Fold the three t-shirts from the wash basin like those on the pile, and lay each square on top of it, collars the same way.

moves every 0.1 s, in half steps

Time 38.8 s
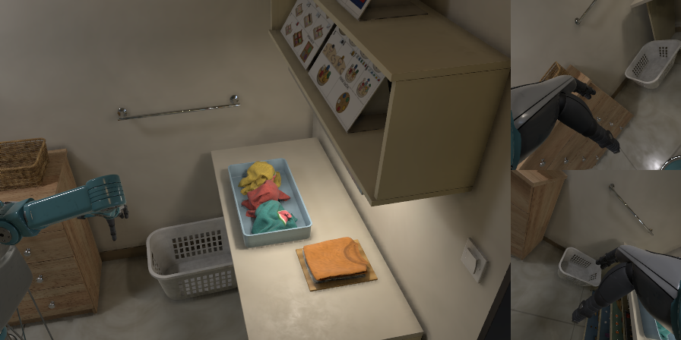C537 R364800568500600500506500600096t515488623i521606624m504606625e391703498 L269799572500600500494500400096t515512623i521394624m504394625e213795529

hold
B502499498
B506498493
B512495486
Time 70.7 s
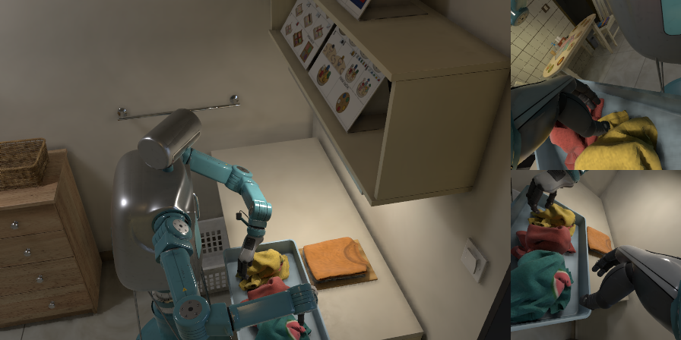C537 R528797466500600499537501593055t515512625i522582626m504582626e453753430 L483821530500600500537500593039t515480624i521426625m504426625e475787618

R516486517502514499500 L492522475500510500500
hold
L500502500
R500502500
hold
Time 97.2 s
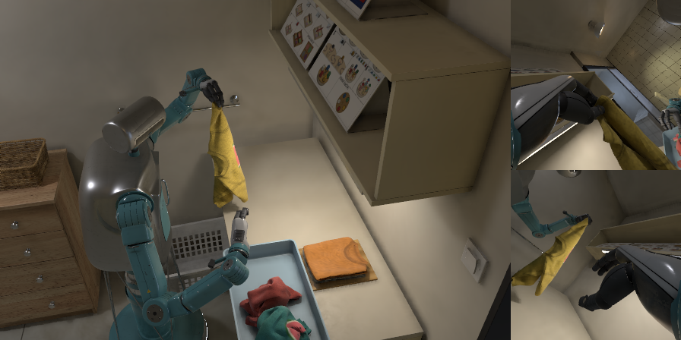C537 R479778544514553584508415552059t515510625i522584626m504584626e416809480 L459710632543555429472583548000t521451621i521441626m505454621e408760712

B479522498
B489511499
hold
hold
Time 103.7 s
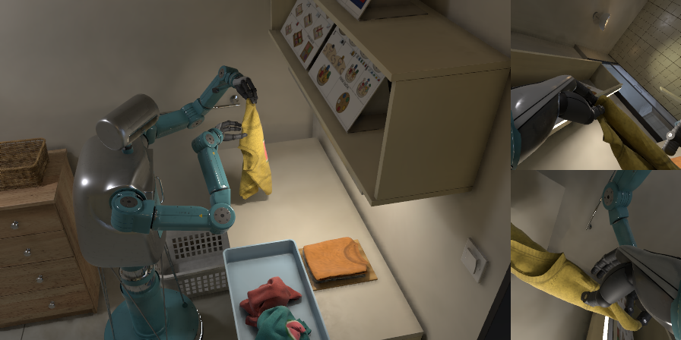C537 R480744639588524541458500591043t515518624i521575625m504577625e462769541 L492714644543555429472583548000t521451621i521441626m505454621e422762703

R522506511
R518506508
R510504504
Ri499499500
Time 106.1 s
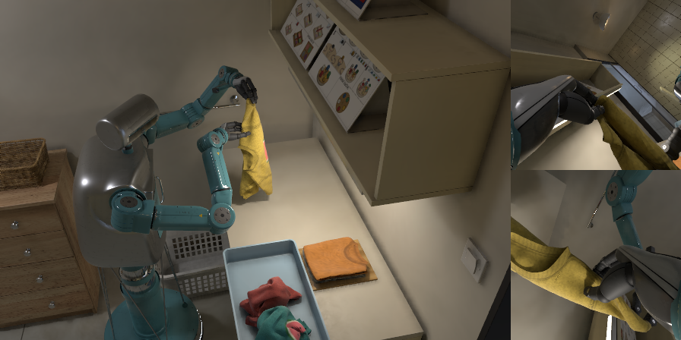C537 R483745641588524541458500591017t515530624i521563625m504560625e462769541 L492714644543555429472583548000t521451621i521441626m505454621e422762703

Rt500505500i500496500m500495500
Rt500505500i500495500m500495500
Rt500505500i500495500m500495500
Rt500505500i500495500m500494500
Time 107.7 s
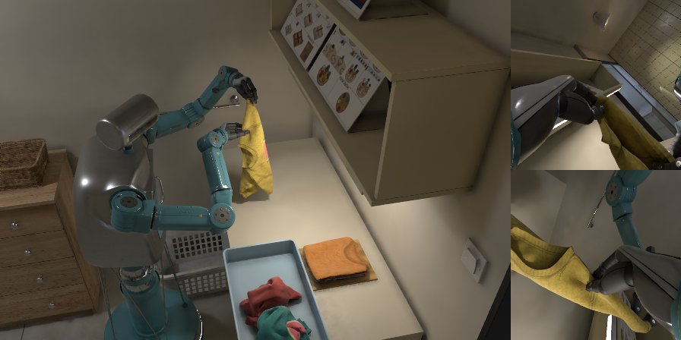C537 R483745641588524541458500591000t515539626i519553626m504548626e462769541 L492714644543555429472583548000t521451621i521441626m505454621e422762703

hold
hold
hold
hold
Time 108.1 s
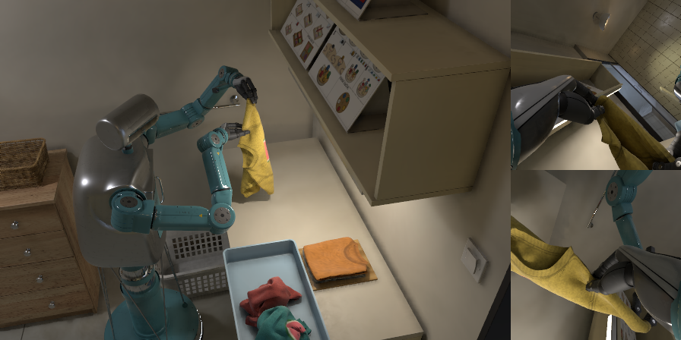C537 R483745641588524541458500591000t515539626i519553626m504548626e462769541 L492714644543555429472583548000t521451621i521441626m505454621e422762703

hold
hold
hold
hold
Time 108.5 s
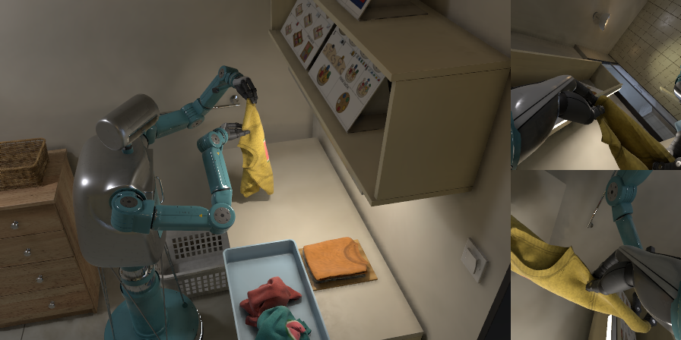C537 R483745641588524541458500591000t515539626i519553626m504548626e462769541 L492714644543555429472583548000t521451621i521441626m505454621e422762703

hold
hold
hold
hold
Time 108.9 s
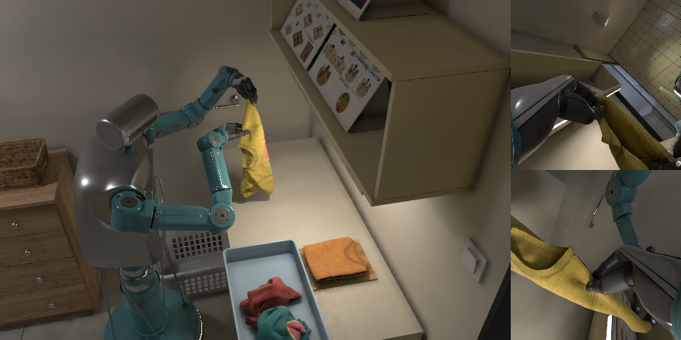C537 R483745641588524541458500591000t515539626i519553626m504548626e462769541 L492714644543555429472583548000t521451621i521441626m505454621e422762703

hold
hold
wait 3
Lt498484491i499520491m500496501
Lt495510501i500499498m499481504
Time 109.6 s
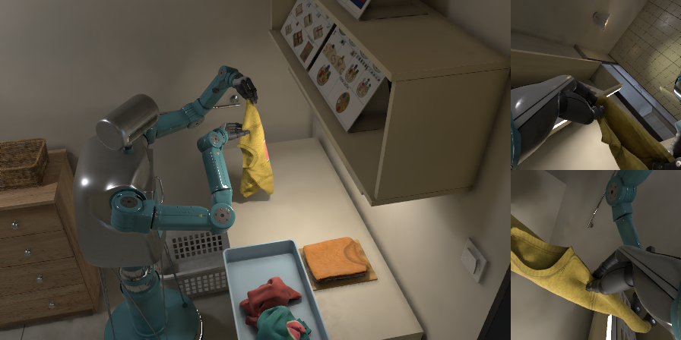C537 R483745641588524541458500591000t515539626i519553626m504548626e462769541 L492714644543555429472583548000t521451621i521441626m505454621e422762703

Lt494532503i500483499m499469504
L500500500t494537503i500479499m499471503
Lt497531502i500481500m500481501
Lt499513500i500492500m500493500
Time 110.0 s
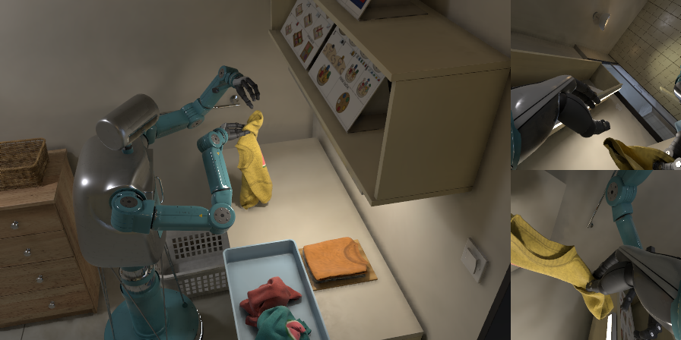C537 R483745641588524541458500591000t515539626i519553626m504548626e462769541 L492714644543555429472583548047t515484624i521422625m504422625e422762703

Lt500502500i500499500
hold
hold
hold
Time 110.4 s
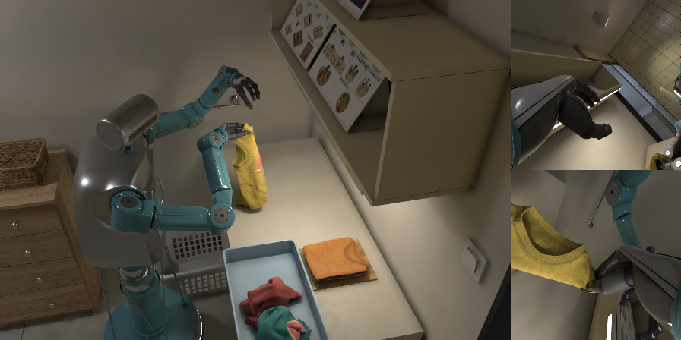C537 R483745641588524541458500591000t515539626i519553626m504548626e462769541 L492714644543555429472583548051t515486624i521420625m504420625e422762703

hold
L484488524t500501500i500499500m500499500
R500498500 L470476549t500502500i500498500m500498500e476486525
R499498498 L464474560
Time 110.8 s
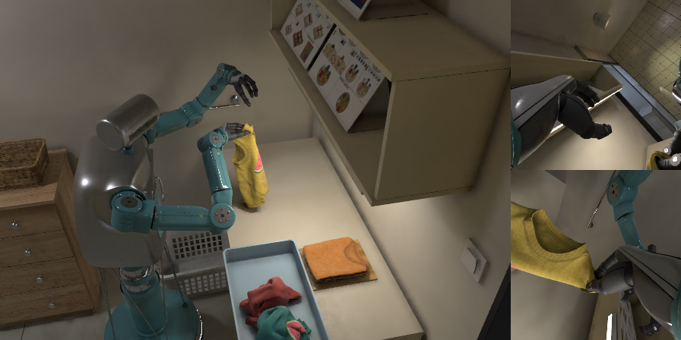C537 R484745641588524541458500591000t515539626i519553626m504548626e462769541 L490713647543555429472583548051t515486624i521420625m504420625e420760705

R501496497 L469480556498498501500t500502500
R508492493500506504500 L476496542493492509500
R513488488499514507500 L480512530484486519500
R514484488499518509500 L481522523479482523500
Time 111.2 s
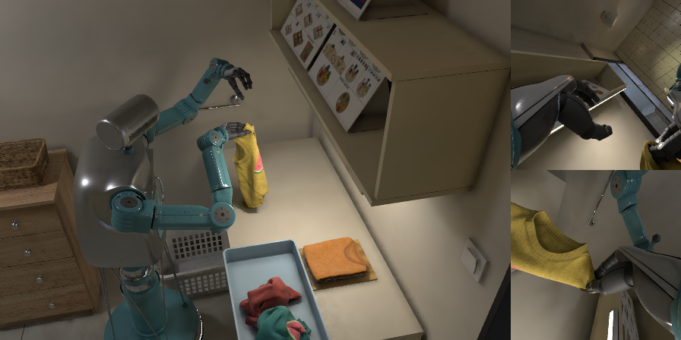C537 R485744639589527537462500593000t515539626i519553626m504548626e463768542 L483711658543554428464584541054t515488624i521419625m504418625e412761711

R516482487499518509500 L483528522479482523500
R520482485497518510500 L486530519479482523500
R520484485497518510500 L487530516479480523500
R518484486497518510500 L485532517481480523500
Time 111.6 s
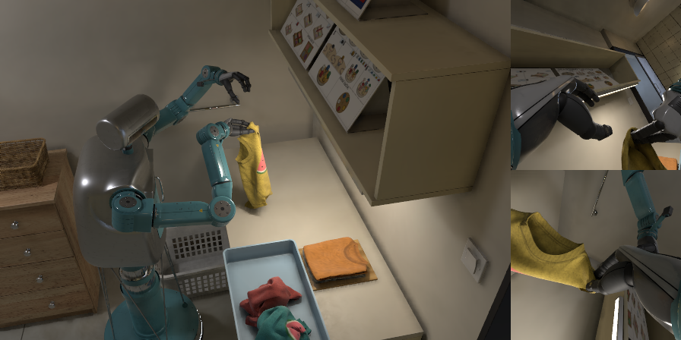C537 R489741636591533525474498597000t515539626i519553626m504548626e463763544 L480716662545550426445581522055t515488624i521419625m504418625e400765717

R518482486499520509500 L483532518480482521500e427492527
R520482485499520509500 L483530518479482522500
R520482485497518510500 L485530517479482523500
R518482486497518510500 L484530515479480523500
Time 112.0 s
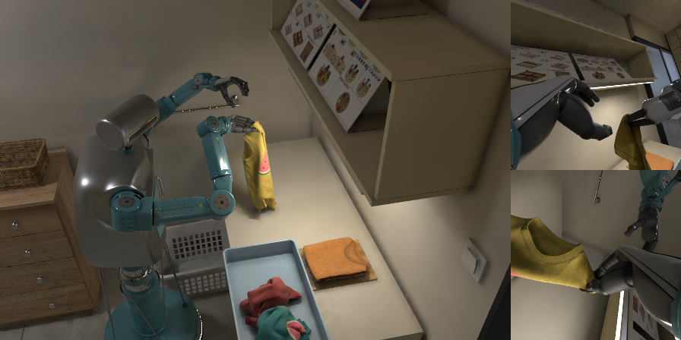C537 R493737633591540512488498599000t515539626i519553626m504548626e463758547 L477723665547547425431573502055t515488624i521419625m504418625e384762722

R518480486499518509500 L483532516479480523500
R518480486499518509500 L483532516479482523500
R520480485497518510500 L484532515481482523500
R522482485497518510500e500458500 L486534514481480523500
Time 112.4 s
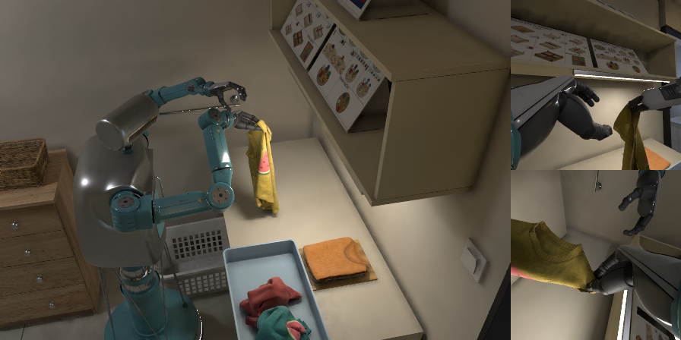C537 R497733629589546500501499600000t515539626i519553626m504548626e463753550 L474729669550544425421559482055t515488624i521419625m504418625e369753725

R521484483499518509500e501452493 L489538509479482523500
R520484481501520508500 L495548498480484519500
R522484480501522508500 L500558489480488515500
R520486481503520507500 L503562481481490512500
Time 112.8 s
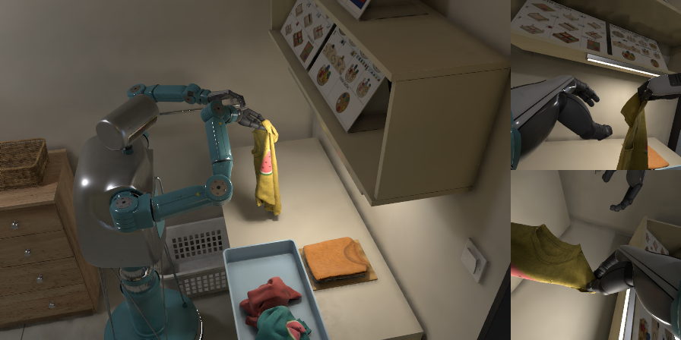C537 R501730625584552487515500599000t515539626i519553626m504548626e462745550 L472739669553540425417544465055t515488624i521419625m504418625e362747724

R519488482502520506500e496476501 L504560477483492511500
R520488479502520506500e496466495 L505560474482492509500
R521486478503522507500 L505566474480490510500
R521486478503524507500e494466500 L505570474480490510500
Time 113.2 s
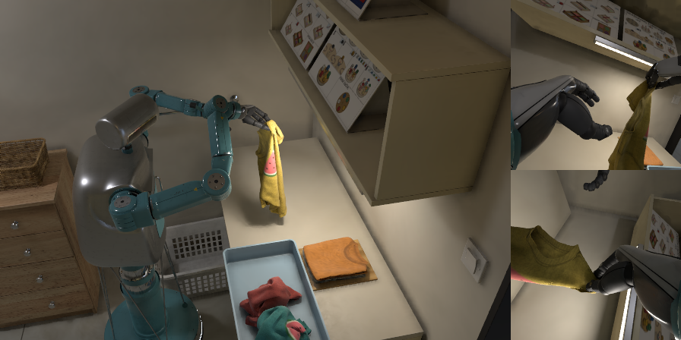C537 R505728620579556476530499595000t515539626i519553626m504548627e461739550 L473752664555534424417533455055t515488624i521419625m504418625e364750724

R524486480503524507500e493460503 L506572476481490512500
R526484479503524507500e489454500 L506572476481488512500
R523482478503524507500e488456498 L505570474481488512500
R521482477505524507500e487458501 L504572473480490510500
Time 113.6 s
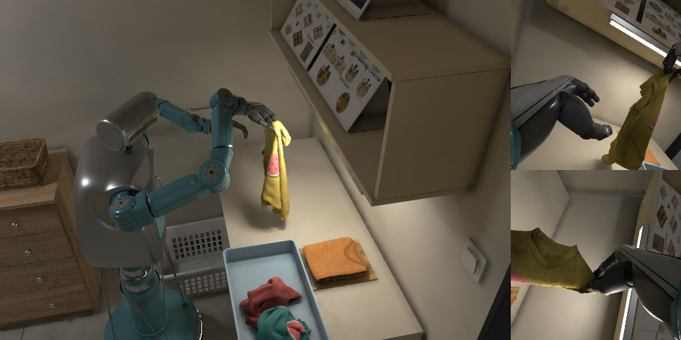C537 R510725615570561464546499589000t515539626i519553626m504548627e459730550 L475767658558528424419519445055t515488624i521419625m504418625e369758724

R523486478505524507500e486460503 L504576473479490513500
R523486478503524507500e483460507 L506574472479490513500
R521486478503522507500e481460512 L506572472481490512500
R517488482502518506500 L504558479487492510500
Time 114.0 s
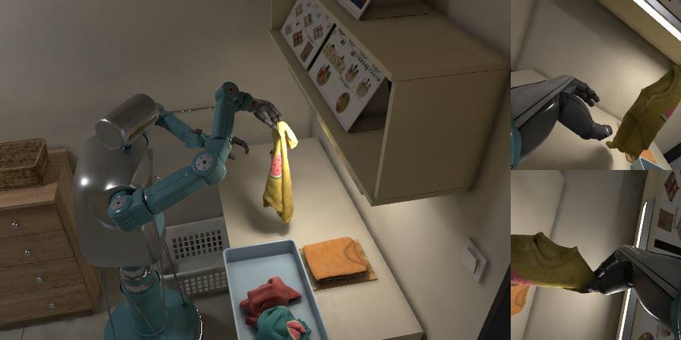C537 R514722610560566454561500579000t515539626i518553626m504549627e456722551 L476782652562522424422504438055t515488624i521419625m504418625e375770722

R510492492 L503528490493496505500
R501496497
hold
hold
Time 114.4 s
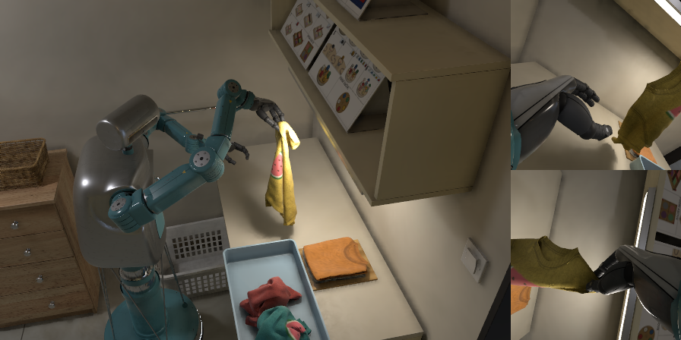C537 R515721609557567452564500577000t515539626i518553626m504549627e455720552 L476785651562521425423500436055t515488624i521419625m504418625e376774721

hold
hold
hold
hold
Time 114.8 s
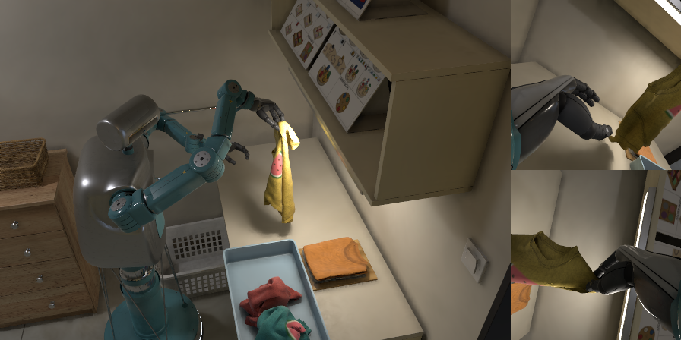C537 R515721609557567452564500577000t515539626i518553626m504549627e455721552 L476785651562521425423500436055t515488624i521419625m504418625e376774721

hold
hold
hold
hold
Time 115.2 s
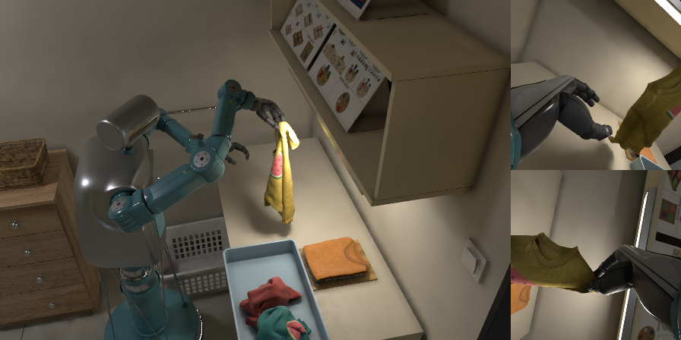C537 R515721609557567452564500577000t515539626i518553626m504549627e455721552 L476785651562521425423500436055t515488624i521419625m504418625e376774721

hold
hold
hold
hold
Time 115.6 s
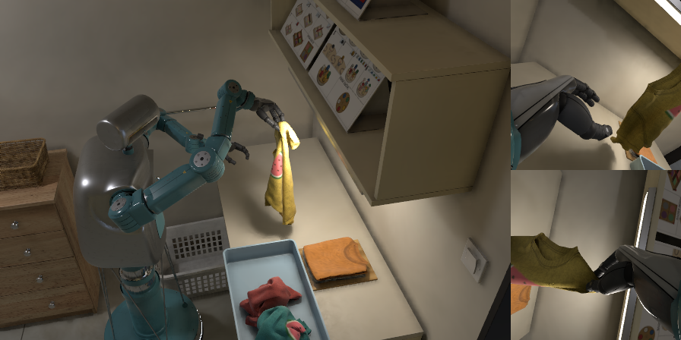C537 R515721609557567452564500577000t515539626i518553626m504549627e455721552 L476785651562521425423500436055t515488624i521419625m504418625e376774721

hold
hold
hold
hold
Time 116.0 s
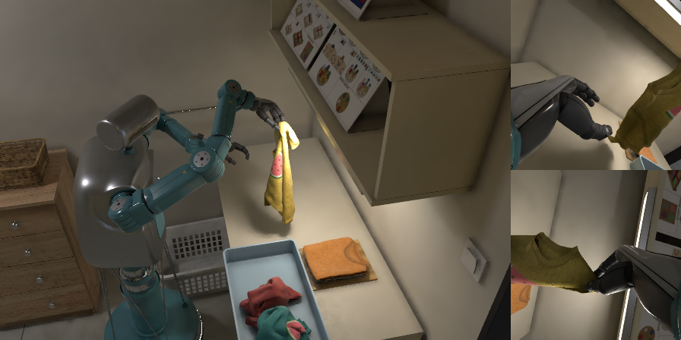C537 R515721609557567452564500577000t515539626i518553626m504549627e455721552 L476785651562521425423500436055t515488624i521419625m504418625e376774721

hold
hold
hold
hold
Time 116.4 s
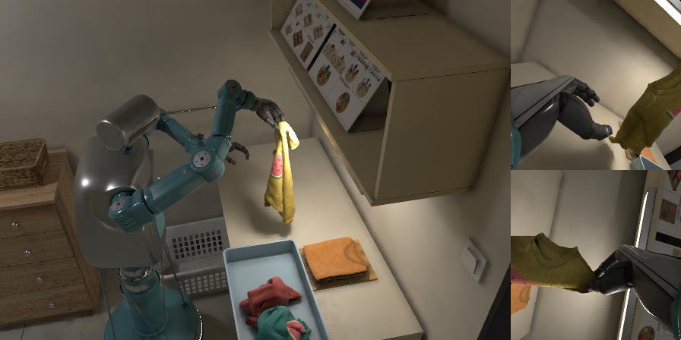C537 R515721609557567452564500577000t515539626i518553626m504549627e455721552 L476785651562521425423500436055t515488624i521419625m504418625e376774721

hold
hold
hold
hold
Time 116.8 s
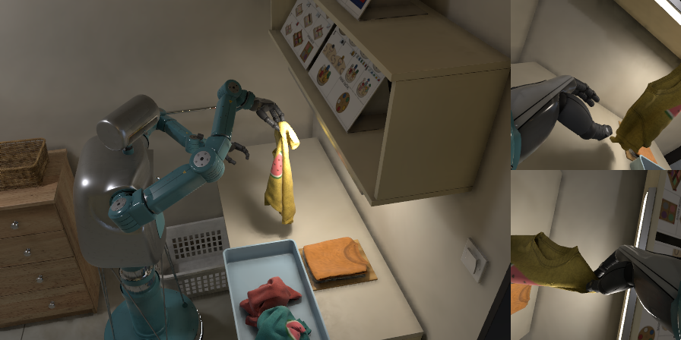C537 R515721609557567452564500577000t515539626i518553626m504549627e455721552 L476785651562521425423500436055t515488624i521419625m504418625e376774721

hold
hold
hold
hold
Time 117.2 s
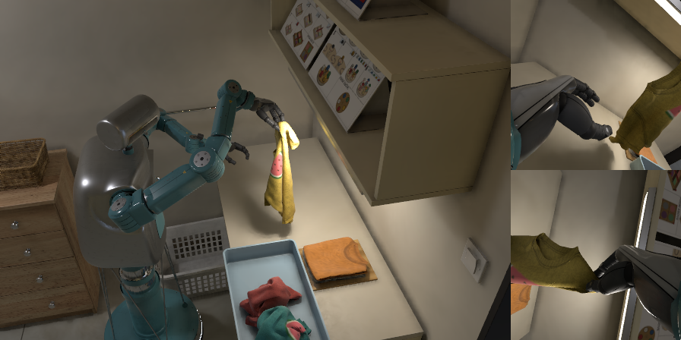C537 R515721609557567452564500577000t515539626i518553626m504549627e455721552 L476785651562521425423500436055t515488624i521419625m504418625e376774721

hold
hold
hold
hold
hold
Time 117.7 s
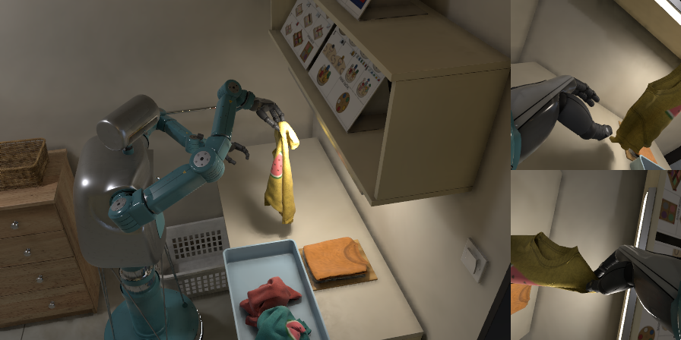C537 R515721609557567452564500577000t515539626i518553626m504549627e455721552 L476785651562521425423500436055t515488624i521419625m504418625e376774721

L531492485498508501500t500499500m500501500e523522488
L561484469497518499500m500501500
L575478461497524499500t501495500i500503500
L575480461499524498500t500498500i500502500m500502500
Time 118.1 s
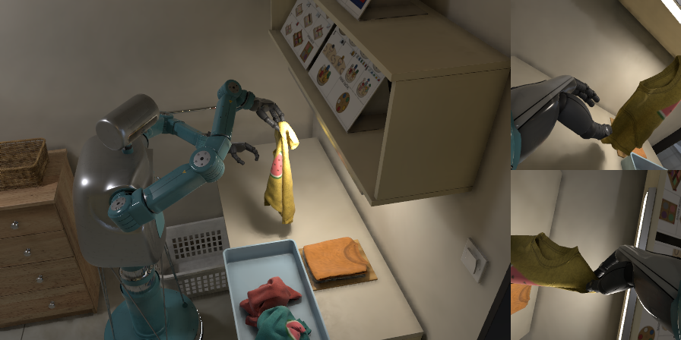C537 R515721609557567452564500577000t515539626i518553626m504549627e455720552 L488782645552520417416499446051t515486624i521420625m504419625e385778718

L573478462499524498500t500495500i500503500
L569478462497524499500t500499500m500502500
L564480461497524499500t500497500i500502500
L560484461497522499500t500500501m500502500
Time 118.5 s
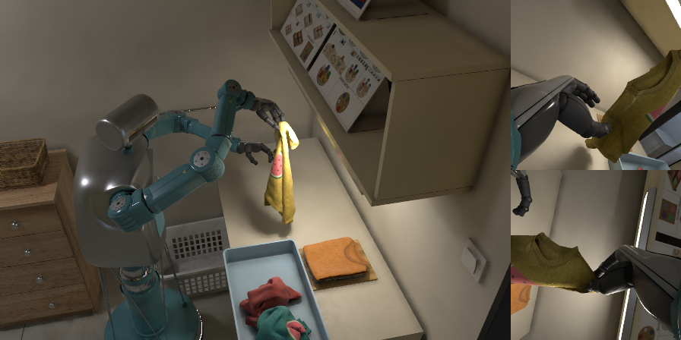C537 R515721609557567452564500577000t515539626i518553626m504549627e455720552 L501778636537517409408500462047t515483624i521422625m504421625e401775714

L547490457500514500500t500497500i500502500
L534498456t500499500m500502500
L523506456
L518508460
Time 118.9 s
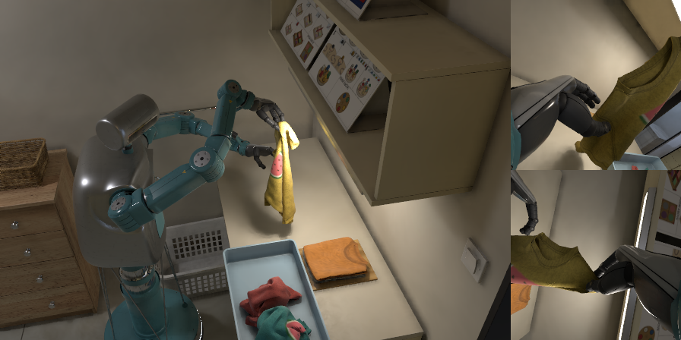C537 R515721609557567452564500577000t515539626i518553626m504549627e455720552 L508778627533518407406500466043t515482624i521424625m504423625e411773708

L514508464m500501500
L511506474
L507504480i500501500m500501500e514506486
L505504485
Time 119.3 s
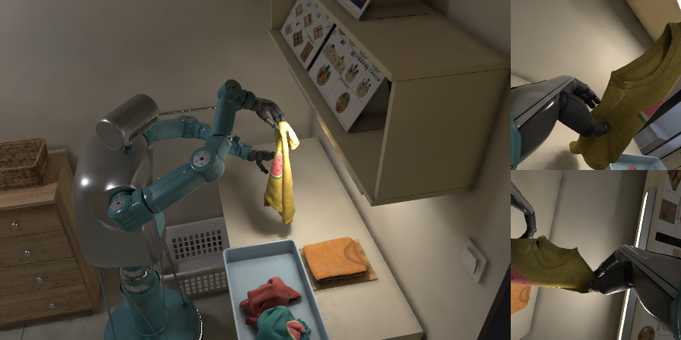C537 R515721609557567452564500577000t515539626i518553626m504549627e455720552 L510779622534518407406500466043t515482624i521424625m504424625e415776704

L503502490
L503500497
hold
hold
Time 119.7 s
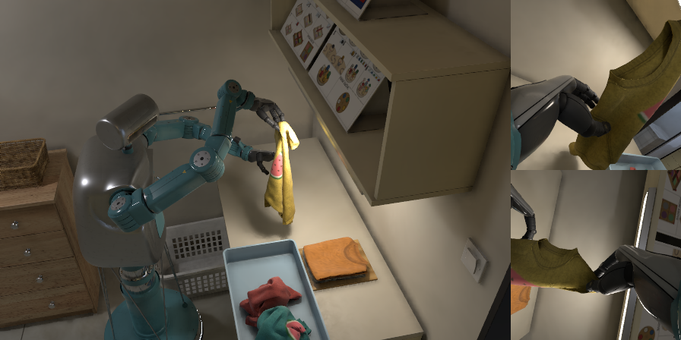C537 R515721609557567452564500577000t515539626i518553626m504549627e455720552 L510779621534518407406500466042t515482624i521425625m504424625e416777703

hold
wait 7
Lt500496500i500504500m500504500
Lt500495500i500505500m500505500
Li500505500m500505500
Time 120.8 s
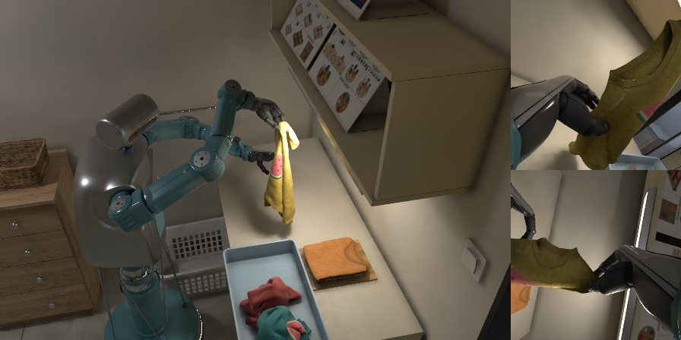C537 R515721609557567452564500577000t515539626i518553626m504549627e455720552 L510779621534518408406500466037t515479624i521427625m504427625e416777703

Lt500496500i500505500m500505500
Lt500496500i500505500m500505500
Lt500496500i500505500m500505500
Lt500495500i500505500m500505500
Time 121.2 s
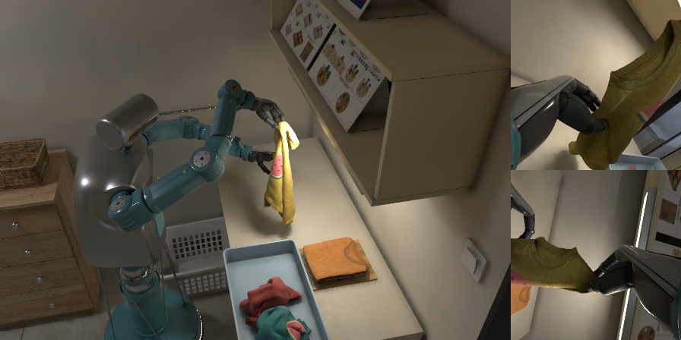C537 R515721609557567452564500577000t515539626i518553626m504549627e455720552 L510779621534518408406500466028t515475625i521433625m504433625e416777703

Lt500495500i500505500m500505500
Lt500495500i500505500m500505500
Lt500495500i500505500m500505500
Lt500495500i500505500m500505500
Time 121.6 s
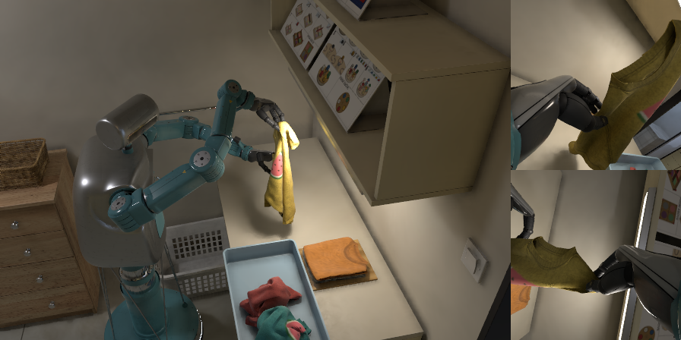C537 R515721609557567452564500577000t515539626i518553626m504549627e455720552 L510779621534518408406500466015t516469625i521439625m504439625e416777703

Lt499495500i500505500m500505500
Lt499495500i500505500m500505500
Lt500495500i500506500m500505500
Lt500495500i500506500m500505500
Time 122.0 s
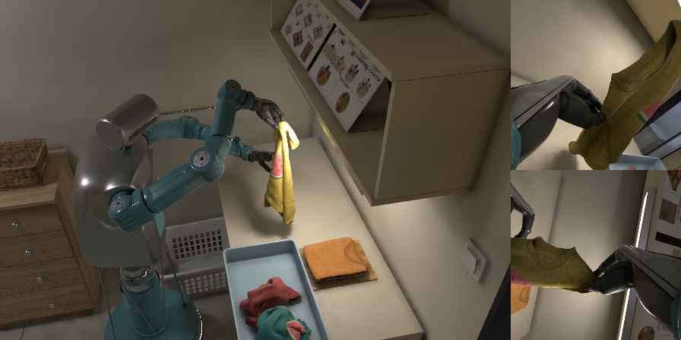C537 R515721609557567452564500577000t515539626i518553626m504549627e455720552 L510779621534518408406500466005t515464625i521444626m504445626e416777703

Lt500495500i500506500m500505500
Lt500494500i500507499m500506500
Lt500492499m500506499
Lt501490497i500507498m500503498
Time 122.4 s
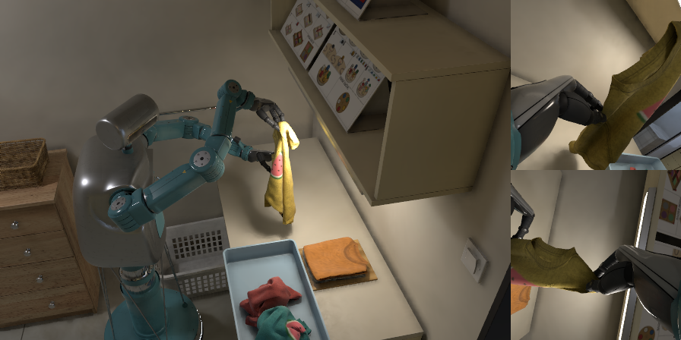C537 R515721609557567452564500577000t515539626i518553626m504549627e455720552 L510779621534518408406500466000t515463626i521449626m504449627e416777703

Lt502483494i499511496m501505496
Lt502476490i498516493m501508495
hold
hold
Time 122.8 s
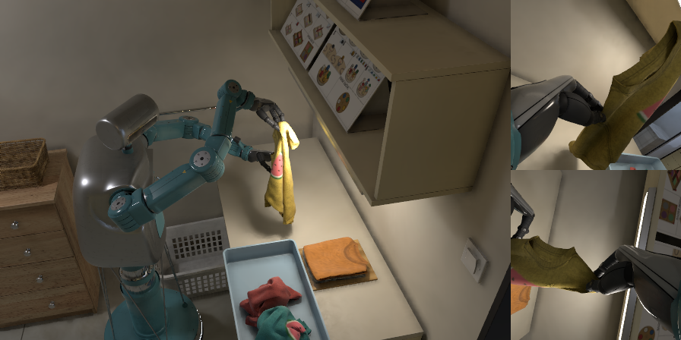C537 R515721609557567452564500577000t515539626i518553626m504549627e455720552 L510779621534518408406500466000t514463625i519449626m504450626e416777703

hold
hold
hold
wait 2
R502500499512502502500e502496488 L500486522512500497500
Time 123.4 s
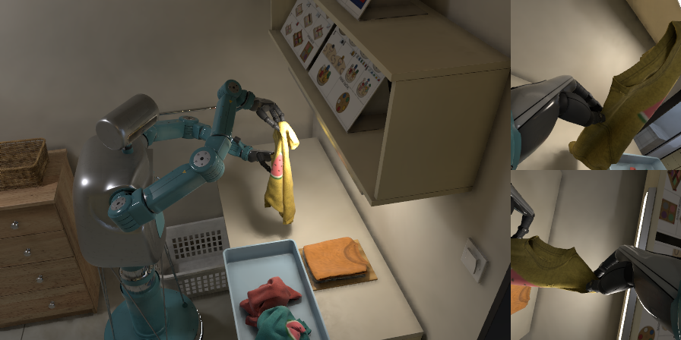C537 R515721609557567452564500577000t515539626i518553626m504549627e455720552 L510779621534518408406500466000t513462625i519449626m504450625e416777703

R503500497522506502500e503494475 L500472543526498494500
R504500494529506501500 L496462553532496494500
R504500494529506501500 L493464552532496494500
R504498494529506501500 L495460552532496494500
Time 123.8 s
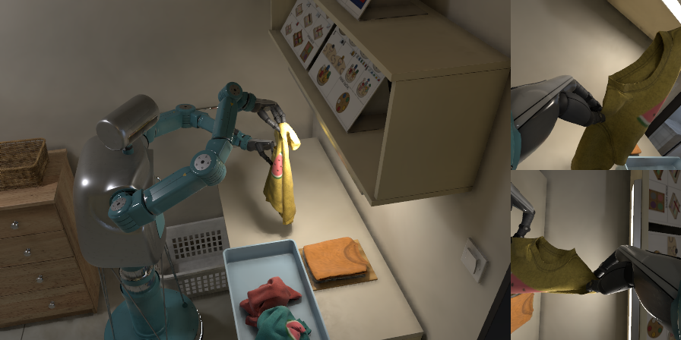C537 R516722608555575463567487573000t515539626i518553626m504549627e457721547 L510773631537534414407511465000t513462625i519449626m504450625e413763710

R502500495527506502500 L495462552532496494500e479424522
R503502497527506502500 L495462552530496494500
R504502494529506501500 L495462552530498494500
R505504496529506501500 L496462549533498495500
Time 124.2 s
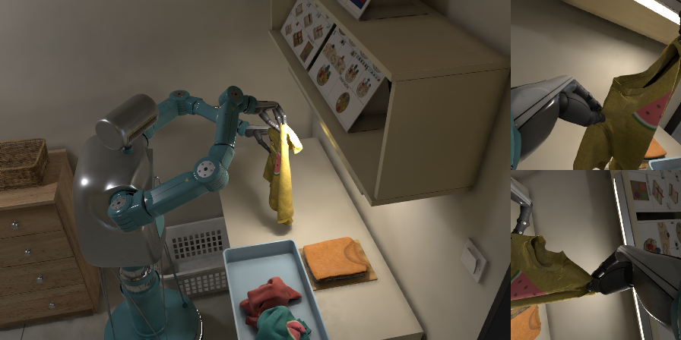C537 R517722608553581474570476567000t515539626i518553626m504549627e459724542 L509767641541548423409521465000t513462625i519449626m504450625e409749714

R504504494527506502500 L496458545533496495500
R504506494527506502500 L498454538532496494500
R506506493529508501500 L499452530532496494500
R507510495529508501500 L502450525532496494500
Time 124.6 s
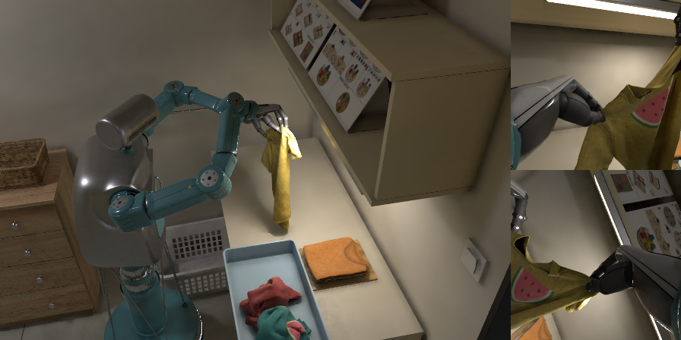C537 R517723607551585489573464558000t515539626i518553626m504549627e461728537 L509758650545563437411533469000t513462625i519449626m504450625e405739715

R507512495529506501500 L501448523532496494500
R507512495526506500500 L501446523532496494500
R507510495526506500500 L503446523533496495500e496456489
R507512497529506501500 L504448520533496495500
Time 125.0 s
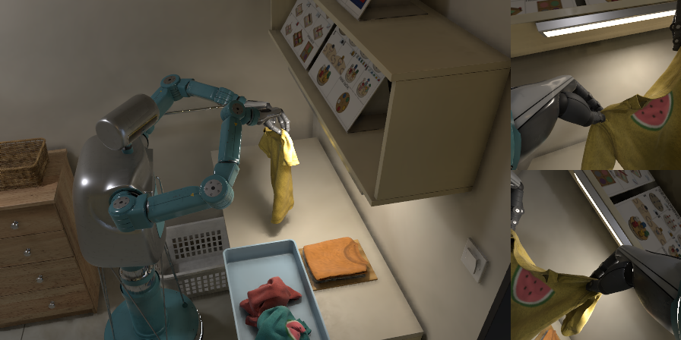C537 R519726607550586506576453544000t515539626i518553626m504548627e463735533 L509747657550575456413544477000t513462625i519449626m504450625e404731713

R507512497529506501500 L504448520532496494500
R505510496529506501500 L505448522532496494500
R505512496529506501500 L503448525532496494500
R507512495529506501500 L503448525532496494500e497466488
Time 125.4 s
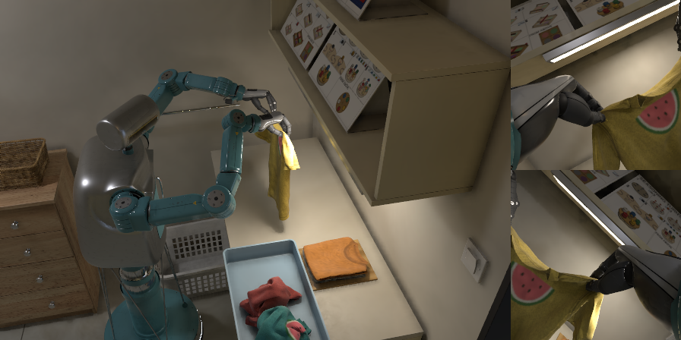C537 R520728607550584522579446530000t515539626i518553626m504548627e465742529 L510736662554580476416552486000t513462625i519449626m504450625e404724711

R507512495524506501500 L504452520530496494500
R503506497515504500500 L501470513519498494500
hold
hold
